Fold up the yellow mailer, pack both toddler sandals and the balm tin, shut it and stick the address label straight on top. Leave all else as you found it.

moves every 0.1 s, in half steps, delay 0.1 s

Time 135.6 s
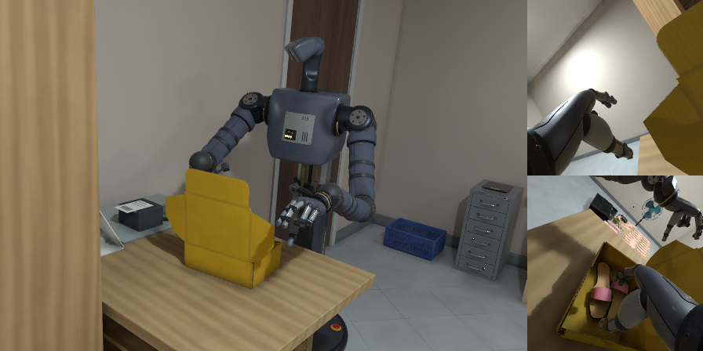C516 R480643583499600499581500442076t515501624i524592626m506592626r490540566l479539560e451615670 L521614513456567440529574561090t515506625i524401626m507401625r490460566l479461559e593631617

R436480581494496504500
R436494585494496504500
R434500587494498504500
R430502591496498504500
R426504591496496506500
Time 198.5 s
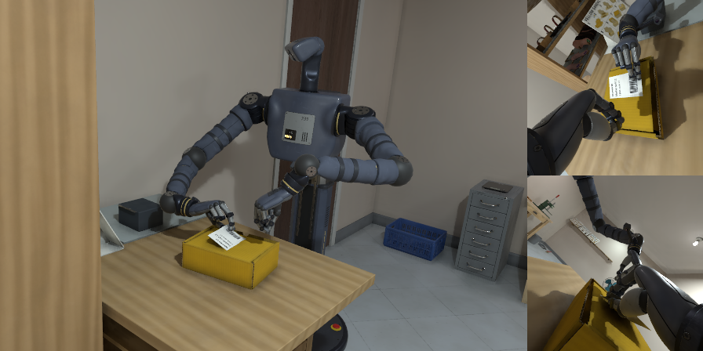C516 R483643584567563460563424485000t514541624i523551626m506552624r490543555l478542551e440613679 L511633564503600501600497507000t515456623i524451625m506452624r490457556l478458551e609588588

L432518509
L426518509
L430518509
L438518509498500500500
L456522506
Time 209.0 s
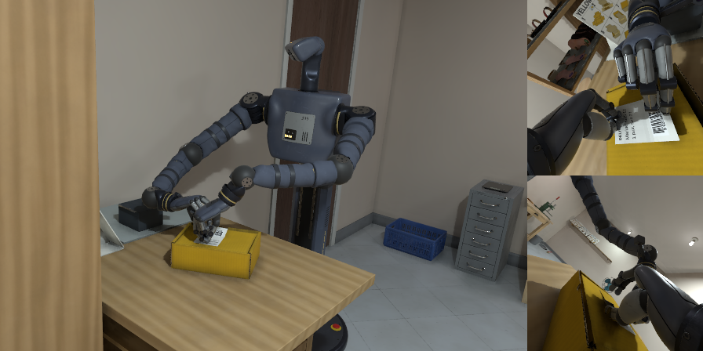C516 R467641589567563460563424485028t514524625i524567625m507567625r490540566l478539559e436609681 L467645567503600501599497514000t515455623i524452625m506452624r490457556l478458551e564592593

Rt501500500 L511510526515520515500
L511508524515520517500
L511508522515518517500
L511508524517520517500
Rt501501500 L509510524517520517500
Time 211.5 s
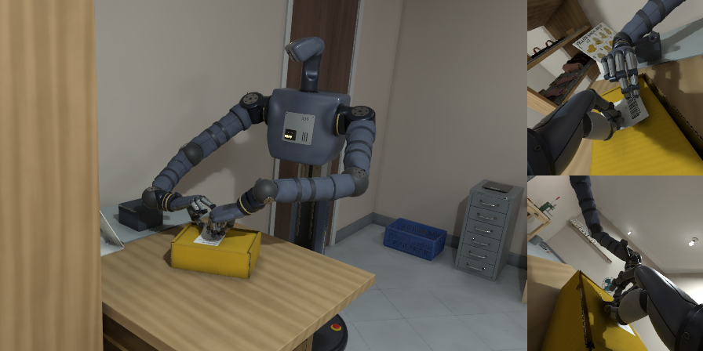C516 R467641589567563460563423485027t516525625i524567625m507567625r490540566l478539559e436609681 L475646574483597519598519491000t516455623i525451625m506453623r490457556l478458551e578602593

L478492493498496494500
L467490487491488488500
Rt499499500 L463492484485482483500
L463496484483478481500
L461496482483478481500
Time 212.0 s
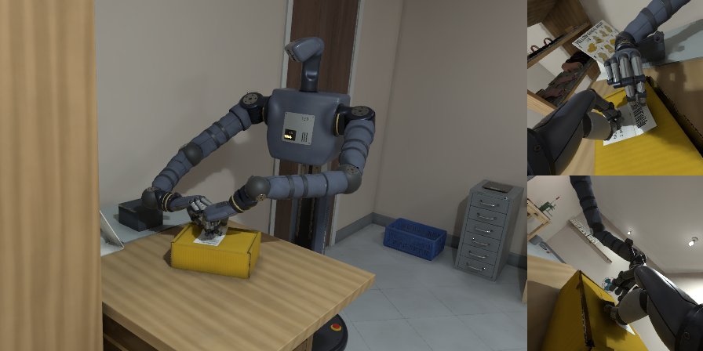C516 R467642589567563460563423485027t516525625i524567625m507567625r490540566l478539559e436609681 L469644573489598516599512495000t516455623i525451625m507452624r490457556l478458551e571598593

L461498480483478481500
L465502480485480483500
Rt499499499 L479512487488486489500e466480511
L494516494
L506512506504506506500
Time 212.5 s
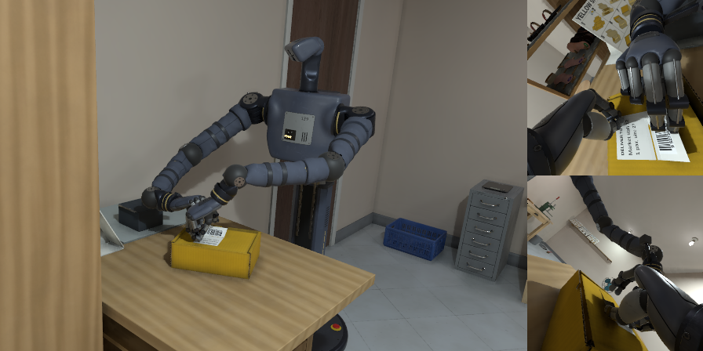C516 R467642589567562460563423485027t515525624i524567625m507567625r490540566l478539559e436609681 L460645568503600501599497513000t516455623i525451625m507452624r490457556l478458551e558590596

L511512517511516513500
L511512522515520515500
Rt500500501 L511510522515520517500
L511508526515520517500
Rt500500501 L511508526517520517500
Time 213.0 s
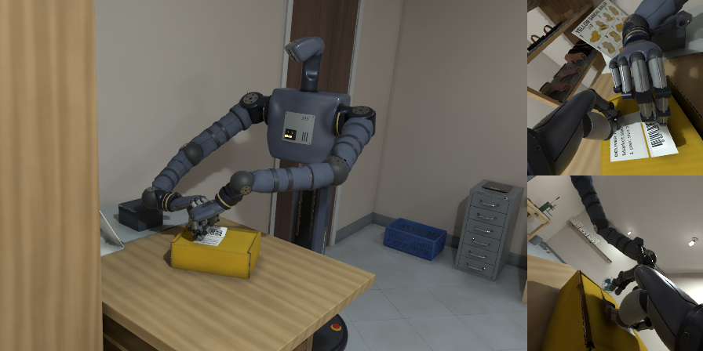C516 R467642589567563460563423485028t514524624i524567625m507567625r490540566l478539559e436609681 L462646571492599510600508501000t516455623i525451625m506453623r490457556l478458551e562595595

L511510524517520517500
L511512521515518515500
L509512514510512508500
hold
L502510504502502500500
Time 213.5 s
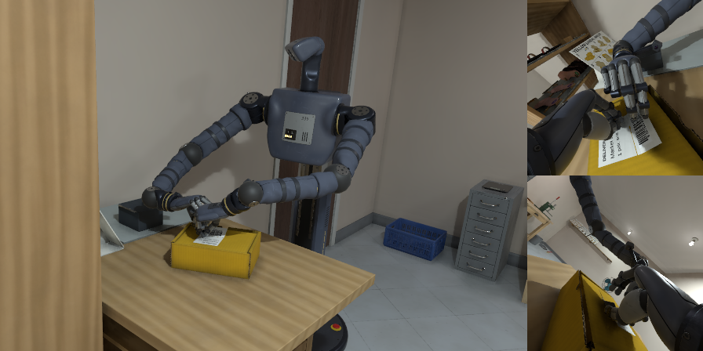C516 R467641589567563460563424485027t515525625i524567625m507567625r490540566l478539559e436609681 L463646577481596523597522488000t516455623i525451625m506453623r490457556l478458551e565600597

hold
hold
R500500502
R500500504
R498500506
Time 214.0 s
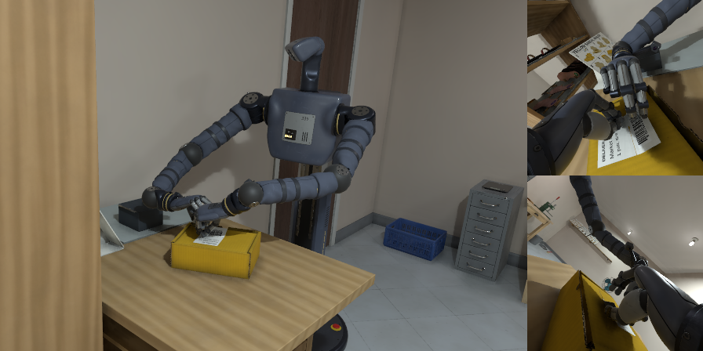C516 R467641589567563460563424485028t514524625i524567625m507567625r490540566l478539559e436609682 L463646577481595524597522488000t516455623i525451625m506453623r490457556l478458551e564601597

R496500506t501501499
R498500506
R498500508t503502499
R498498510t503503500
R498498510
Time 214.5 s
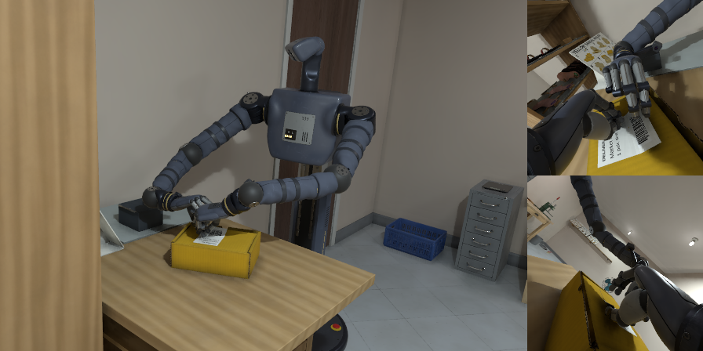C516 R467642590567563460563423485030t513522624i524567625m507567625r490540566l478539559e435610683 L463646577481595524597522487000t516455623i525451625m506453623r490457556l478458551e564601597

R498500498t504504500 L500500500500500500500
hold
hold
L500502500
hold
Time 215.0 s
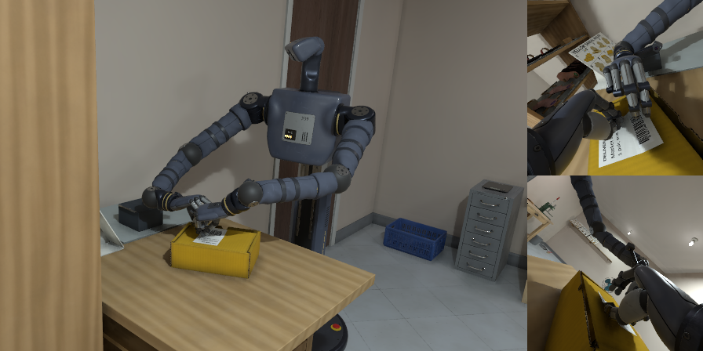C516 R467642591567562460563423485027t516525625i524567625m507567625r490540566l478539559e435610683 L463645578481595524597522488000t516455623i525451625m507452624r490457556l478458551e565601597

hold
R500498500t500501499 L508492494496496496500
L519482489492490492500
L533484483489484487500
R502500500502502500500 L545496480485480483500
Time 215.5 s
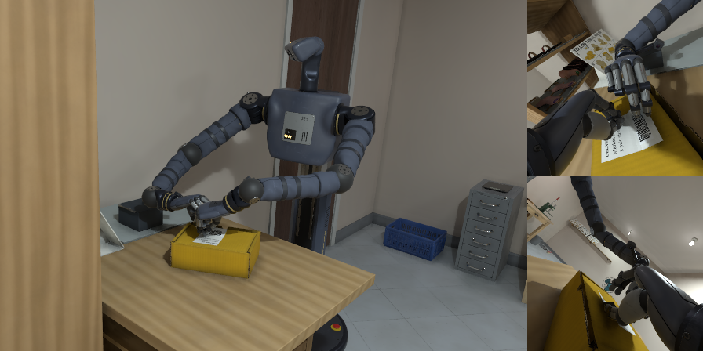C516 R467642591567562460563423485026t516526624i524567625m507567625r490540566l478539559e435610683 L465644576484597521598518491000t516455623i525451625m507452624r490457556l478458551e567599595

R502500500510512498500 L549502478483478479500
R502500498518522497500 L547500478483478479500
R500500498520526495500t499499501 L543502482485480481500
R498502498520528495500 L537510486487482483500
R498502496522528495500 L520518491492488490500
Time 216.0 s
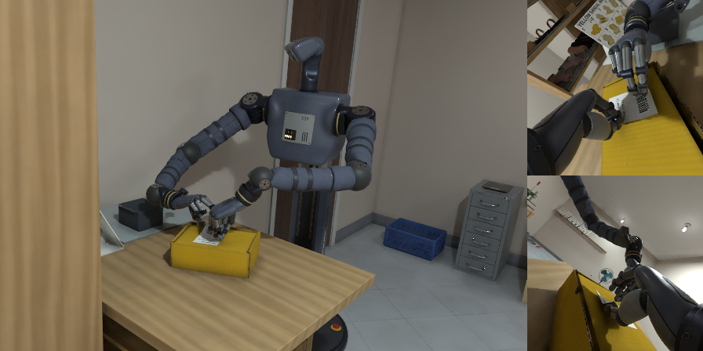C516 R467642590563565459559425471026t516526624i524567625m507567625r490540566l478539559e432610690 L477644570498600505600502507000t516455623i525451625m507452624r490457556l478458551e579595590

R498502496522528495500 L506520496
R496500494520528495500t499499500 L502516500
R496502494522528495500
R498502492522526495500t499499500
R498502492522526497500
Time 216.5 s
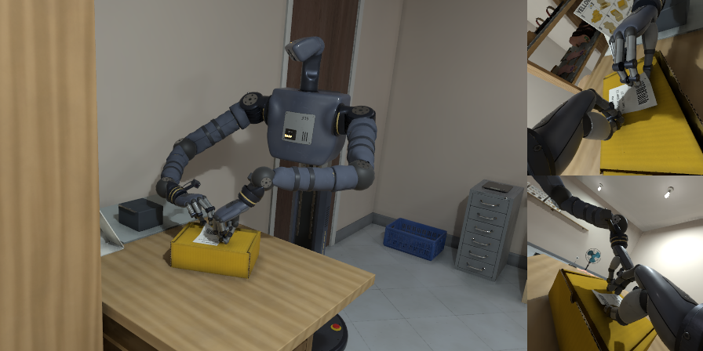C516 R466642589554572458542433439027t516524625i524567625m507567625r490540566l478539559e428608699 L481646569503600500599497515000t516455623i524452625m507452624r490457556l478458551e581595590

R498502492522526497500t498500500
R496502494522528495500t498501500
R496502494522528495500
R496502492522526495500
R496502492522526495500
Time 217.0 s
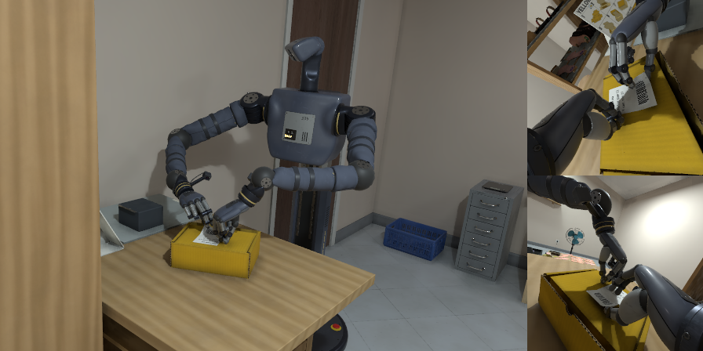C516 R465643588547579461520447418029t515523625i524567625m507567625r490540566l478539559e421598701 L481646569503600500599497515000t516455623i524452625m507452624r490457556l478458551e581595590

R498504492522526497500t499503499
R498504494522526497500
R494504494520526497500
R492504496514516499500
R496504496506506500500t499503500
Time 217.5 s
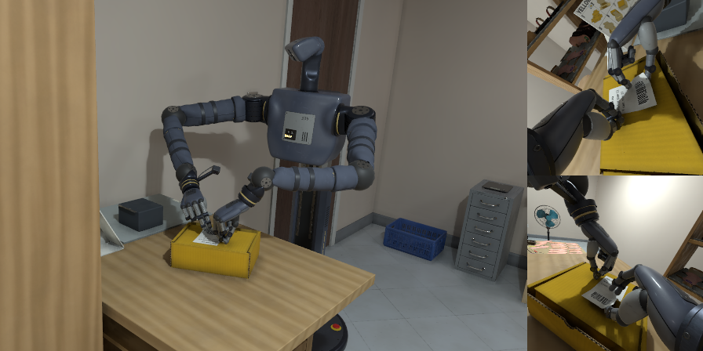C516 R464644587541585467496465406028t515524624i524567625m507567625r490540566l478539559e418574690 L481646569503600500599497515000t516455623i524451625m507452624r490457556l478458551e581595590

hold
hold
hold
R502502498t500502500
R502502502
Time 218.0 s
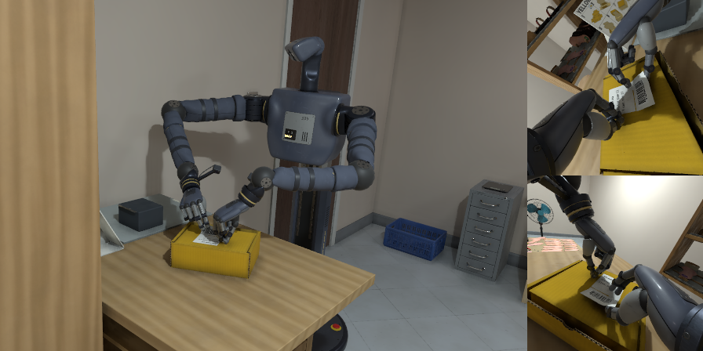C516 R464644587540585468494467406027t514525624i524567625m507567625r490540566l478539559e418570688 L481646569503600500599497515000t516455623i524452625m507452624r490457556l478458551e581595590

R502500504t501501500
R502498506
R500500506t501499500
R500500506t501498500
R502500508
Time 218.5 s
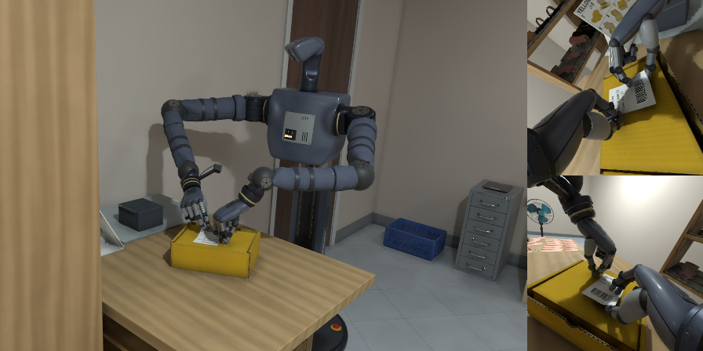C516 R464644588540586467494467406025t514528624i524567625m507567625r490540566l478539559e418570689 L481646569503600501599497515000t516455623i524452625m507452624r490457556l478458551e581595590

R502500510t501496501
R500500508t500499500
R502500506t500501500
R502500506
R502500506
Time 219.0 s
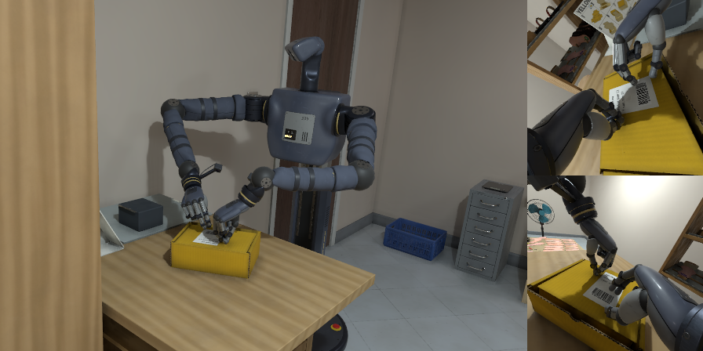C516 R464643591541586468494467406027t515525624i524567625m507567625r490540566l478539559e417569691 L481646569503600500599497515000t516455623i524452625m507452624r490457556l478458551e581595590

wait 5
R500502498
hold
hold
R494480506 L496502508500502498500e496492498
R487458515 L489492520
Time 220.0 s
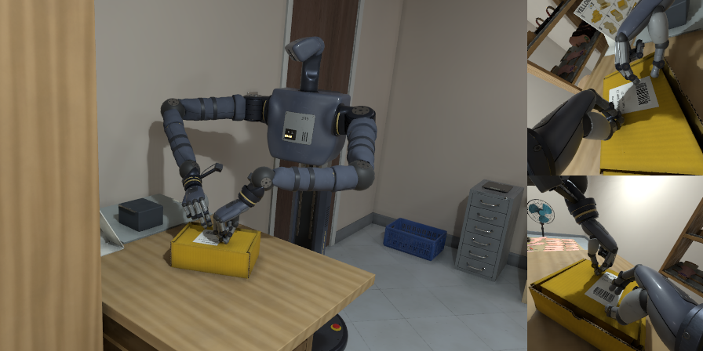C516 R465643592540586468494467406026t515526624i524567625m507567625r490540566l478539559e417569691 L481646569503600500599497515000t516455623i524452625m507452624r490457556l478458551e581595590

R469448523 L474488539
R453450530 L466492547
R440452535 L476508535
R432456539 L493520518
R432458539 L503516518
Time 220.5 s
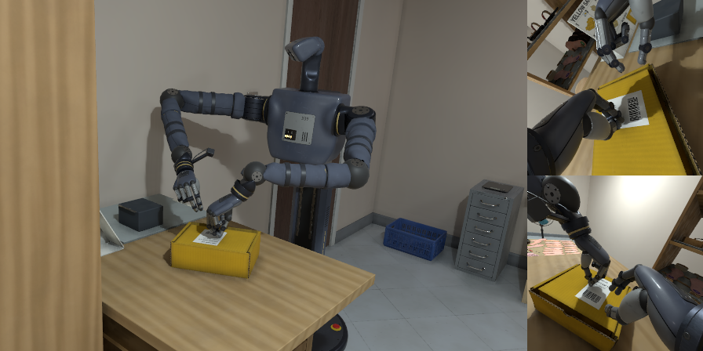C516 R454631599540585467494467406026t515526624i524567625m507567625r490540566l478539559e414560703 L475645577504600500599496514000t516454623i525451625m507452624r490457556l478458551e576594590

R438460535 L509510530
R445464532 L510512538
R453470526 L510512538
R473484515 L510512538
L509510532
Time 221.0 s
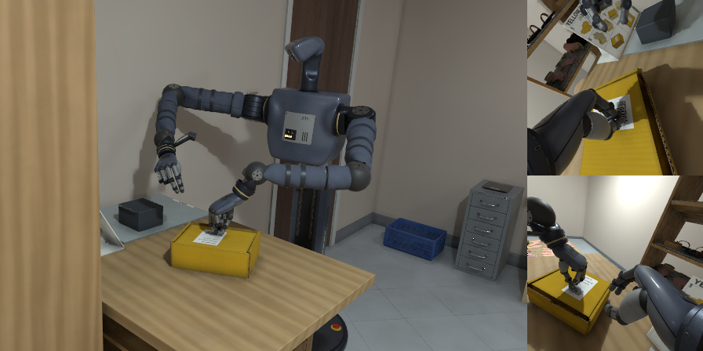C516 R438620608540585467494467406026t515526624i524567625m507567625r490540566l478539559e412557719 L476646585503600500599497514000t516454623i524452625m507452624r490457556l478458551e579596590

L498500506
L481492477
L468488455
L464492448
L476506463
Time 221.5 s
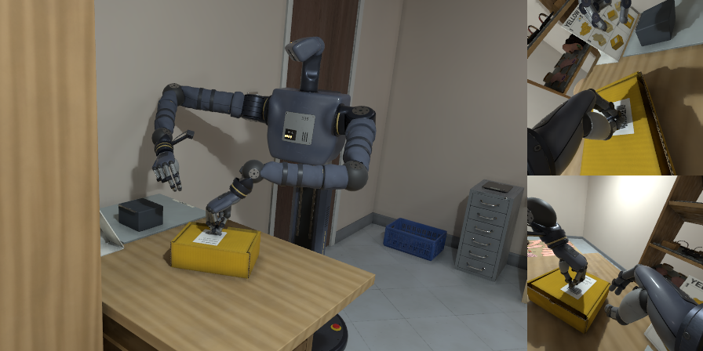C516 R437620609540586468494467406026t515526624i524567625m507567625r490540566l478539559e412557720 L473645583504600501599496514000t516454623i525451625m507452624r490457556l478458551e575595591

L489518487e486498503
L499514512
L505512530
L506512538
L508512540
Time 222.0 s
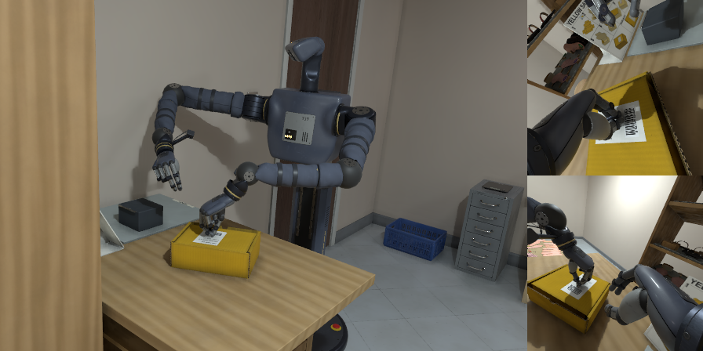C516 R437619609540586468494467406026t515526624i524567625m507567625r490540566l478539559e412557720 L469646581503600500599497514000t516454623i524452624m507452624r490457556l478458551e571594592

L510512540
L510512536
R500500500 L501502516
L490492492
L475490469
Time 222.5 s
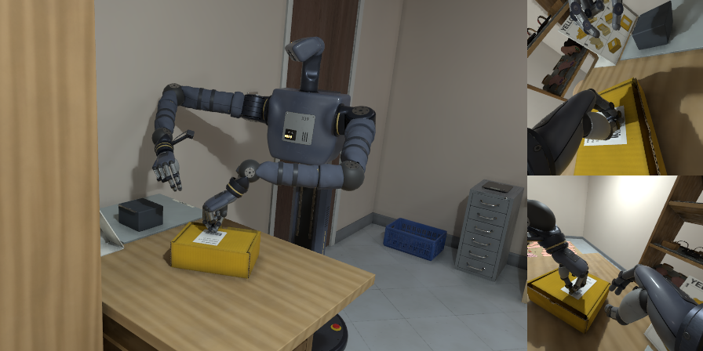C516 R437619609540586468494467406026t515526624i524567625m507567625r490540566l478539559e412557720 L471646589503600500599497514000t516454623i524452625m507452624r490457556l478458551e573596592

L468494459
L470500457
L478504463
L487510477
L496516496
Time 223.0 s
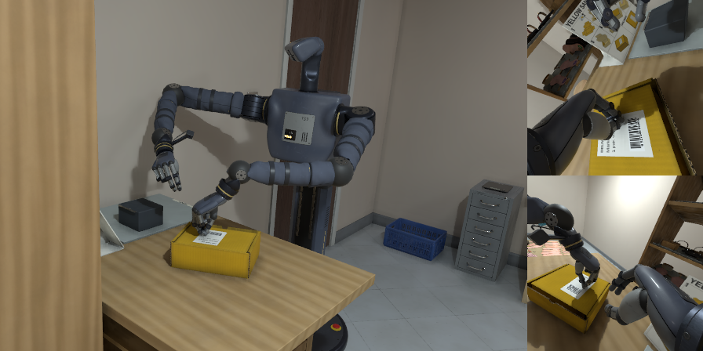C516 R437620609540586468494467406026t515526624i524567625m507567625r490540566l478539559e412557720 L463645579504600501599496514000t516454623i525451625m507452624r490457556l478458551e564593594

L503516514
L507516530
L510516540
L512516545e516506497
L512514547
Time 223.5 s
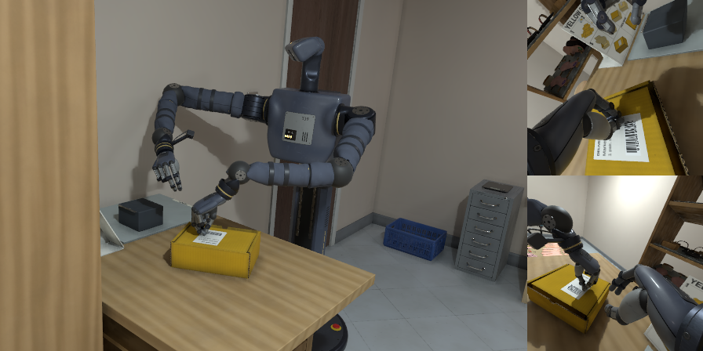C516 R437619609540586468494467406026t515526624i524567625m507567625r490540566l478539559e412557720 L463646582503600500599497514000t516454623i524452624m507452624r490457556l478458551e565595594

L512510543
L511494524
L508478508
L504478500
L502490500
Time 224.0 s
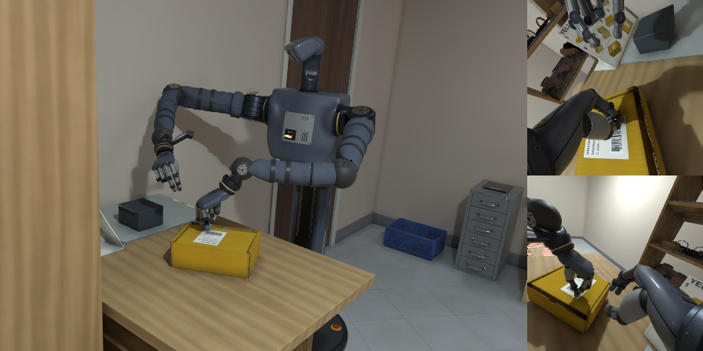C516 R437620609541586468494467406026t515526624i524567625m507567625r490540566l478539559e412557720 L465644591503600500599497514000t516454623i525451625m507452624r490457556l478458551e568594593

hold
hold
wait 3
R502498500 L500500502
hold
hold
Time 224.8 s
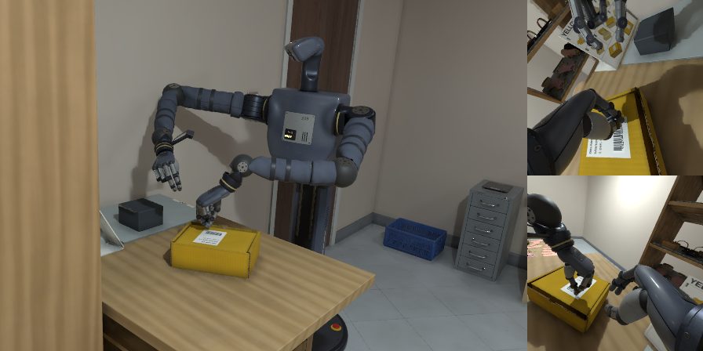C516 R437619609540586468494467406026t515526624i524567625m507567625r490540566l478539559e412557720 L465643591504600501599496514000t516454623i525451625m507452624r490457556l478458551e568594593

hold
Rt500492500i500509500m500509500 L500472500t501489495i498504498m499502498r500500501l500500501
Rt500483500i500517500m500517500 L504442498t499516504i501483504m501480504r500502503l501502502
Rt500476500i500524500m500524500 L520430493500498504500t499548504i500454503m503453504r500501505l500501504
Rt500473500i500526500m500526500 L543436488498496506500t498555502i501453501m502445501r500502505l500502505
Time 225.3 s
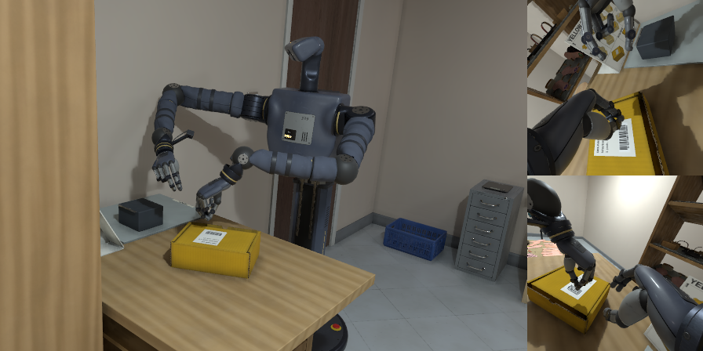C516 R437619609541586468494467406041t515519624i524575626m507575626r490540566l478539559e412557720 L465637591503600500599497514000t516454622i525448626m506448624r490458557l478459552e568591592

Rt500479499i500522499m500523500 L571452481498492510500t500544496i499466497m499461497r500501504l500501504e579484473
Rt500485498i500513498 L591470476497488512500i498482496r500500502l500500502
L599478472497488514500r500500502l501500502
L597478474497488514500r500500502
R500500502 L595480476497488514500t500501500r500500502
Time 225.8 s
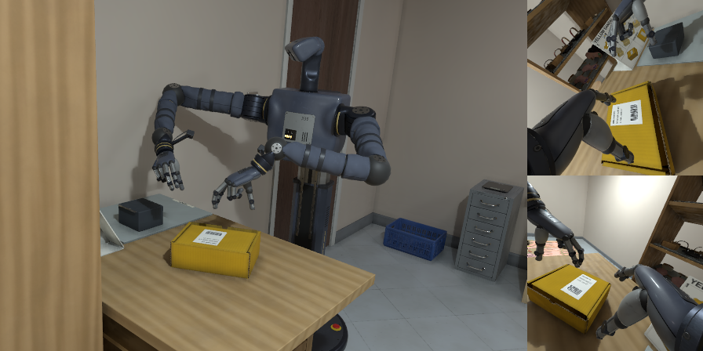C516 R437619609541586468494467406096t515488623i524605624m507606626r490540566l478539559e412557720 L485624585493600497597508522096t515512623i524396625m507394625r490459563l478460557e591589586

L595478474497488514500r500500502l500500502
L593478472497488514500
L589478472497488514500
L577480475497490512500e589476526
L563484481498494508500e573478525
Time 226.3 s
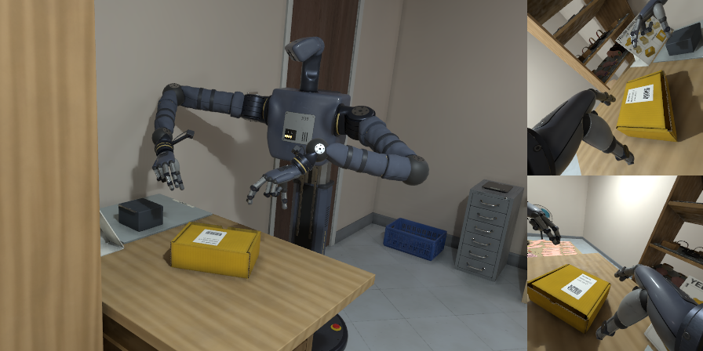C516 R437619609541586468494467406096t515488623i524605624m507606626r490540566l478539559e412557720 L511618578479598492592522533096t515513623i524394624m507393625r490459566l478461560e623588591

L536492490500496504500e537486516
Le512496505
hold
hold
hold
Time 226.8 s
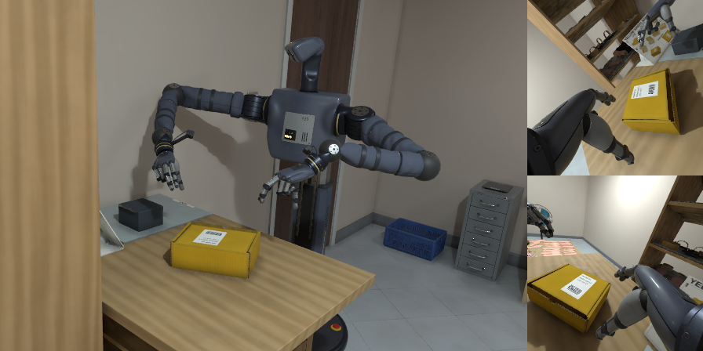C516 R437619609540586468494467406096t515488623i524605624m507606626r490540566l478539559e412557720 L519616576476597490590526536096t515513623i524394624m507393625r490459566l478461560e633585595

hold
hold
hold
hold
hold
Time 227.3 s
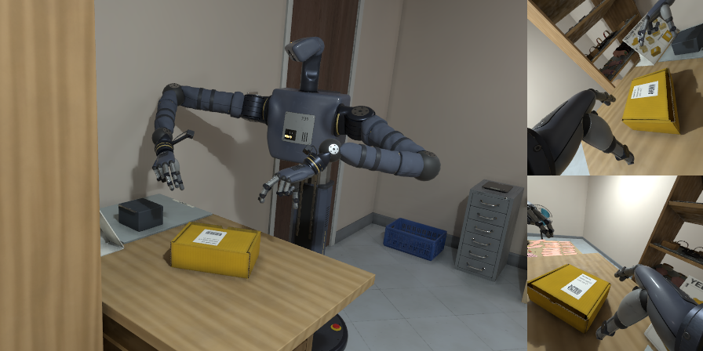C516 R437619609540586468494467406096t515488623i524605624m507606626r490540566l478539559e412557720 L519616576476597490590526536096t515513623i524394624m507393625r490459566l478461560e632584595

hold
hold
hold
hold
